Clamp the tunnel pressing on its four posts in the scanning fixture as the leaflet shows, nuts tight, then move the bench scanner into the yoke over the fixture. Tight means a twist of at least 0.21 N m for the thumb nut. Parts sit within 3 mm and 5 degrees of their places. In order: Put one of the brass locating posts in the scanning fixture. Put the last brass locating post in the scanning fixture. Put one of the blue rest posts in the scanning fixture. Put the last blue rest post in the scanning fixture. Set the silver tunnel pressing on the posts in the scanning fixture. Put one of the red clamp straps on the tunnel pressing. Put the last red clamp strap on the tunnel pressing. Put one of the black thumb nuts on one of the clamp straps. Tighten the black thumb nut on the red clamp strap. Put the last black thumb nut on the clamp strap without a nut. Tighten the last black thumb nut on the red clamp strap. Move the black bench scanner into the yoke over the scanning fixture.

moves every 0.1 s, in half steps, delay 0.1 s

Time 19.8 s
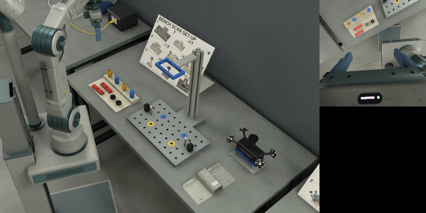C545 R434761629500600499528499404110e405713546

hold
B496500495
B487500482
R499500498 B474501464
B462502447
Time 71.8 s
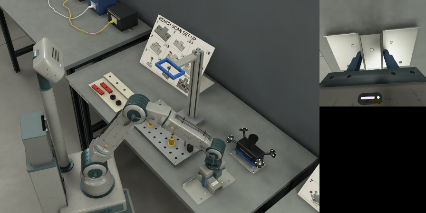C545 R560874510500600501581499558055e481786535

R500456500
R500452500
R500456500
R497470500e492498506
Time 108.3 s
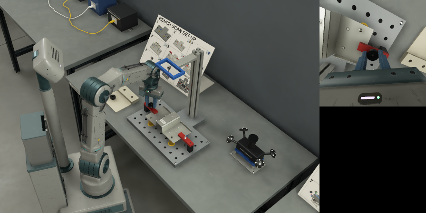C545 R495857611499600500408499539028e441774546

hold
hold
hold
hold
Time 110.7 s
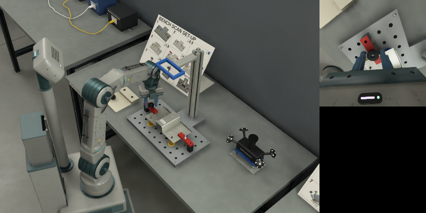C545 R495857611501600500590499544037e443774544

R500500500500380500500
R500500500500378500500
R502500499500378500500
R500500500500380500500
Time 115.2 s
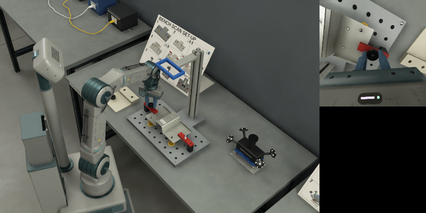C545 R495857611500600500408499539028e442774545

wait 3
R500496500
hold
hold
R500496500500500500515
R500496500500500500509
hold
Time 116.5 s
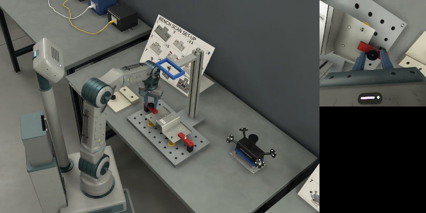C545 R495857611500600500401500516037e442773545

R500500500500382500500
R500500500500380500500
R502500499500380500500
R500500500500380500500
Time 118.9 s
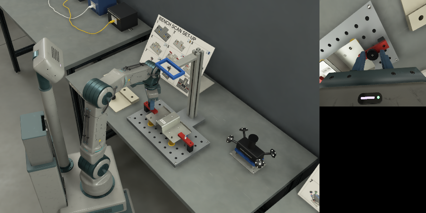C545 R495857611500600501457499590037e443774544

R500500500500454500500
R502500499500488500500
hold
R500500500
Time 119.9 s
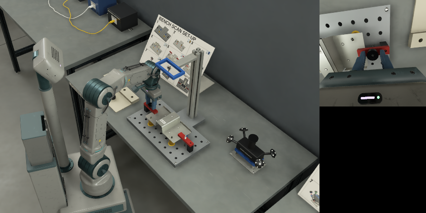C545 R495857611500600501440499580037e443774544

R500500500500500500462
hold
hold
hold
R498500501500526500500
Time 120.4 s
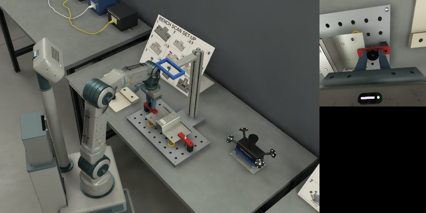C545 R495857611500600501440499580028e443774544

R498500501500572500500
R498500501500608500500
R498500501500620500500
R498500501500620500500
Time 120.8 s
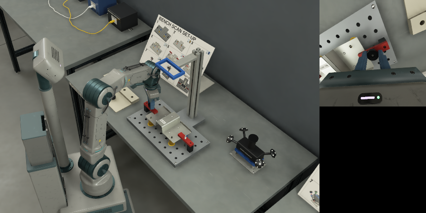C545 R495857611500600501492499600028e443774544

R498500501500620500500
R498500501500620500500
R498500501500620500500
R500500500500620500500
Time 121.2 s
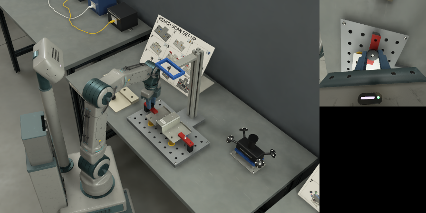C545 R495857611501600500572499569028e443774544

R500500500500622500500
R500500500500622500500
R500500500500620500500
R500500500500620500500
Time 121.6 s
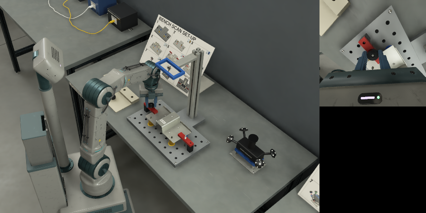C545 R495857611501600500599499488028e443774544

R500500500500620500500
R500500500500620500500
R500500500500620500500
R500500500500622500500
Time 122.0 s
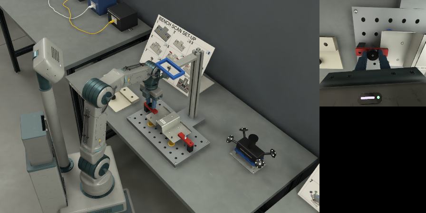C545 R495857611500600499554499416028e443774544

R500500500500622500500
R500500500500620500500
R500500500500620500500
R500500500500620500500
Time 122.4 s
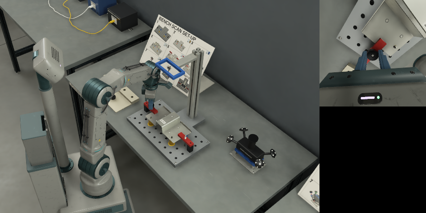C545 R495857611500600499468499405028e443774545

R500500500500620500500
R500500500500620500500
R499500498500620500500
R499500498500622500500
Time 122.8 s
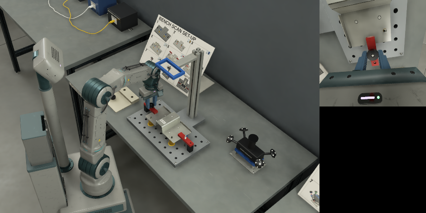C545 R495857611499600500407499464028e442774545

R497500500500622500500
R497500500500594500500
R499500498500546500500
hold
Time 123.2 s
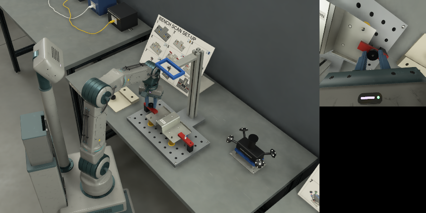C545 R495857611499600500407499537028e442774545

hold
R499500498500500500514
R499500498500500500509
hold
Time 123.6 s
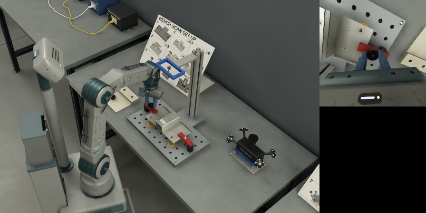C545 R495857611499600500408499540041e442774545

hold
R500500500500490500500
R500500500500450500500
R500500500500406500500
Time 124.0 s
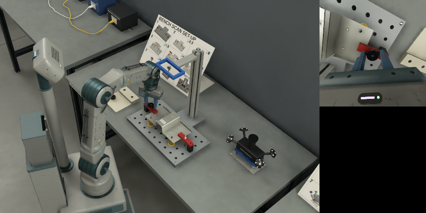C545 R494857611499600500406499533037e442774545

R501498502500384500500
R501498502500380500500
R500500500500380500500
R500500500500380500500
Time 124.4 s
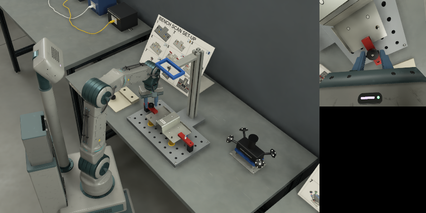C545 R494857611499600500412499452037e443774544

R500500500500380500500
R500500500500380500500
R500500500500380500500
R500498500500380500500
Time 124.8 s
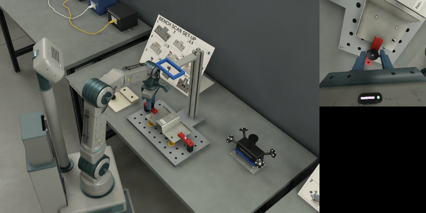C545 R494857611500600499482499402037e443774544

R502500499500380500500
R500500500500380500500
R500500500500380500500
R500500500500378500500
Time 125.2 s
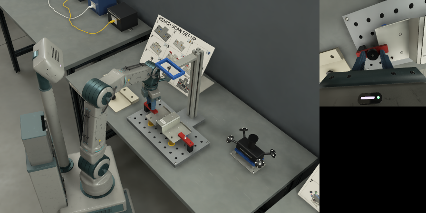C545 R494857611500600500564499423037e443774544

R500500500500380500500
R500500500500380500500
R500498500499380498500
R500498500499380498500
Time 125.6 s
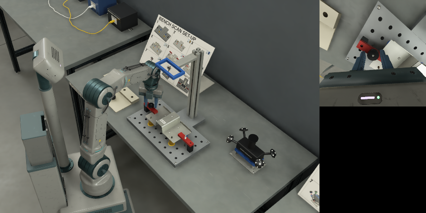C545 R495857611501600500600499501037e444774544

R500500500500380500500
R502500499500380500500
R500500500500378500500
R500500500500378500500
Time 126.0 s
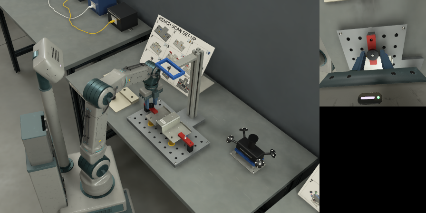C545 R495857611501600500562499578037e444774543

R502500499500380500500
R500498500500380500500
R500498500500380500500
R500500500500388500500
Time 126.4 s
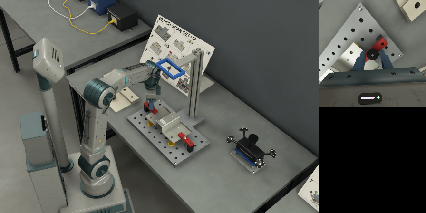C545 R495857611500600501478499598037e444774543

R500500500500430500500
R499500498500474500500
hold
hold
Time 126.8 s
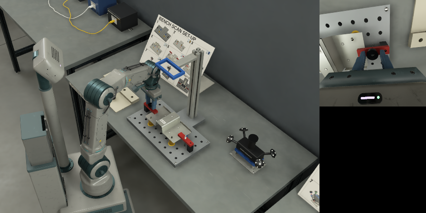C545 R495857611500600500440500580037e444774543

R500500500500500500463
hold
hold
hold
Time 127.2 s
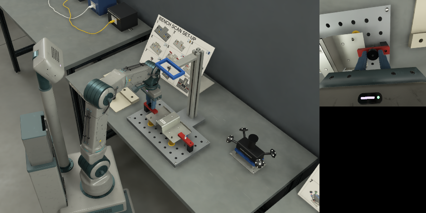C545 R495857611500600500440500580028e444774543

R500500500500508500500
R500500500500550500500
R500500500500594500500
R500500500500616500500
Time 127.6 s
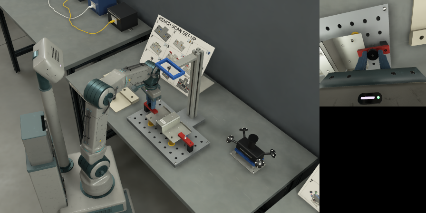C545 R495857611500600500461500592028e444774543

R500500500500620500500
R498500501500620500500
R498500501500620500500
R500500500500620500500
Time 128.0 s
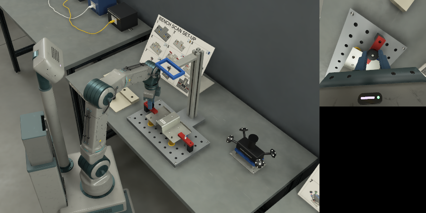C545 R495857611500600500546500589028e444774543

R500500500500620500500
R500500500500620500500
R501500502500620500500
R501500502500620500500
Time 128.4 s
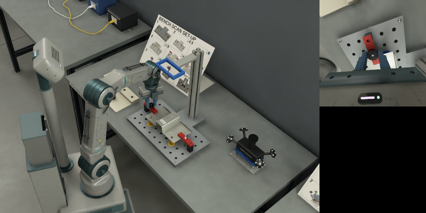C545 R495857611500600500598500521028e444774544

R501500502500620500500
R500500500500620500500
R500500500500620500500
R500500500500620500500
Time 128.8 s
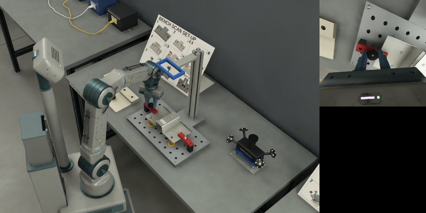C545 R495857611500600500578500438028e444774544

R500500500500620500500
R500500500500620500500
R500500500500620500500
R500500500500620500500
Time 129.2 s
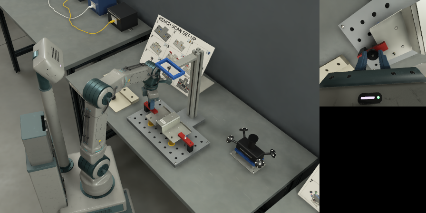C545 R495857611500600500502500400028e443774544

R500500500500620500500
R500500500500622500500
R500500500500622500500
R500500500500620500500
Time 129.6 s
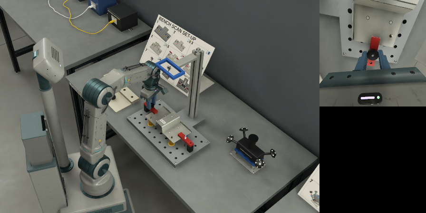C545 R495857611500600500424500436028e443774544

R500500500500620500500
R499500498500620500500
R499500498500612500500
R499500498500572500500
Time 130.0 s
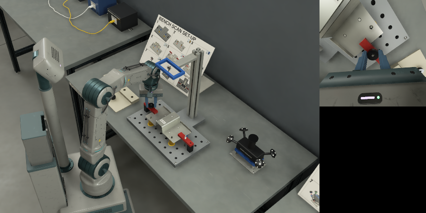C545 R495857611500600500402500517028e443774544

hold
hold
hold
R500500500501500502514
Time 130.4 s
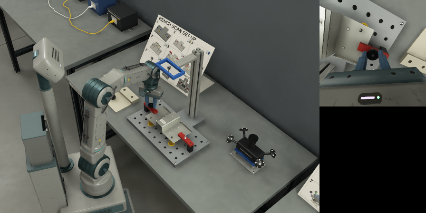C545 R495857611500600500407500538028e443774544

R500500500501500502509
hold
hold
R500498500500474500500
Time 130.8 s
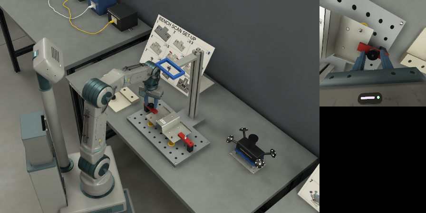C545 R495857611499600501408499538037e443774544

R500498500500430500500
R500500500500398500500
R500500500500388500500
R500500500500386500500
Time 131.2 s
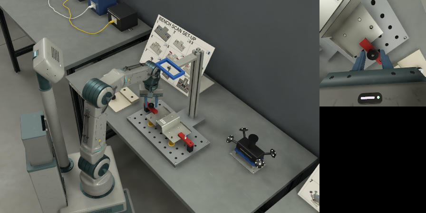C545 R495857611499600500403499475037e443774544

R500500500500386500500
R500500500500386500500
R500500500500386500500
R500500500500386500500
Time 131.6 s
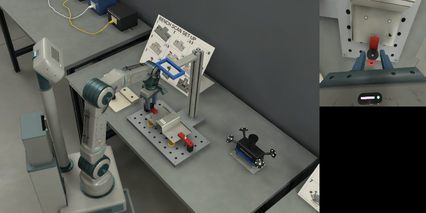C545 R494857611499600499454499411037e443774544

R500500500500386500500
R502500499500388500500
R500500500500386500500
R500500500500386500500e495500504
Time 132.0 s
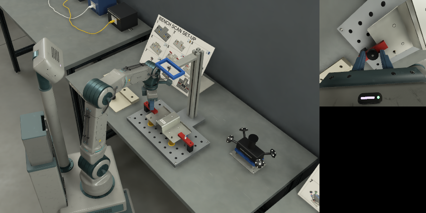C545 R494857611500600499535499406037e444774544

R500498500500386500500
R498498501500386500500
R502498499500388500500
R500500500500386500500
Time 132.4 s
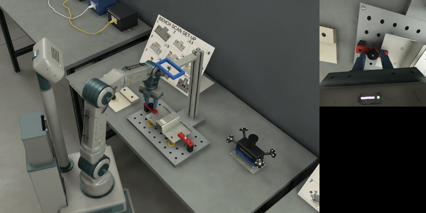C545 R495857611501600500593499463037e443774544

R500500500500386500500
R500500500500386500500
R500500500500386500500
R500500500500412500500
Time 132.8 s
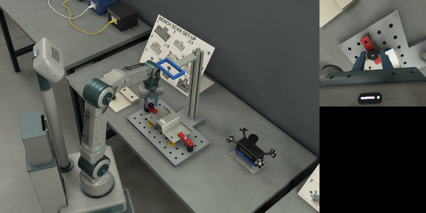C545 R495857611501600500589499545037e444774544

R500500500500456500500
hold
hold
R500500500500500500463
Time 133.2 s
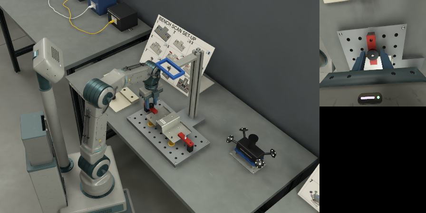C545 R495857611500600500579499561037e444774544

hold
hold
hold
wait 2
R500500500500544500500
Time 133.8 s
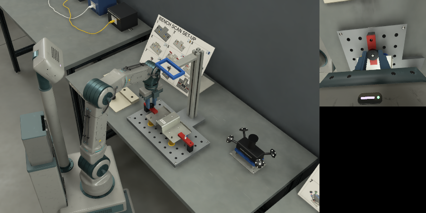C545 R495857611500600500579500562028e444774544

R500500500500588500500
R500500500500606500500
R502500499500608500500
R502500499500608500500
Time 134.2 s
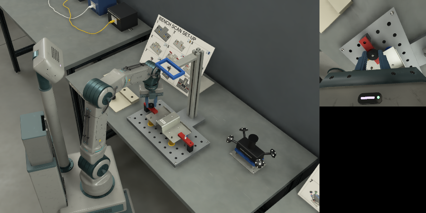C545 R495857611500600500600500495028e444774544

R502500499500608500500
R502498499500608500500
R502498499500608500500
R502498499500608500500
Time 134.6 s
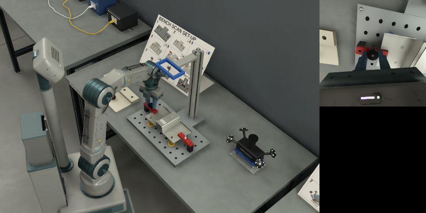C545 R495857611500600500567500426028e443774544

R502498499500608500500
R502498499500606500500
R502498499500606500500
R500500497500602500500
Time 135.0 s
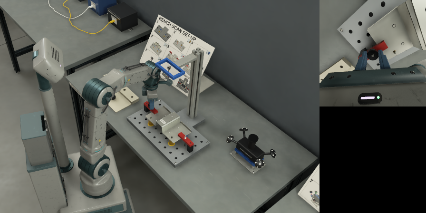C545 R495857611500600500495500400028e443774544

R500500497500598500500
R500500497500592500500
R500500497498588501500
R500500497500582500500
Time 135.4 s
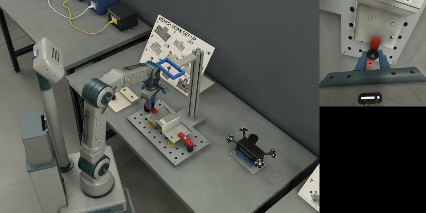C545 R495857611499600500433499426028e443774544

R500500497500578500500
R500498497500572500500
R499498498500562500500
R499500498500538500500
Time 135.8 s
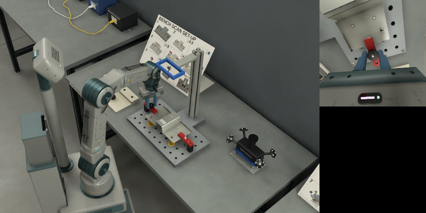C545 R495857611499600500406499467029e443773544

hold
hold
R500500500500500500518
hold
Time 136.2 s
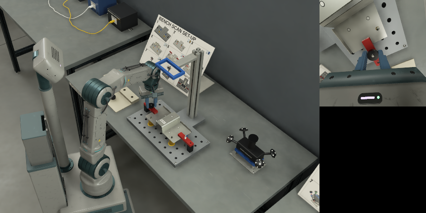C545 R495857611499600500404499473028e443773544

hold
hold
R500496500
R500480500
R496464501500498500500
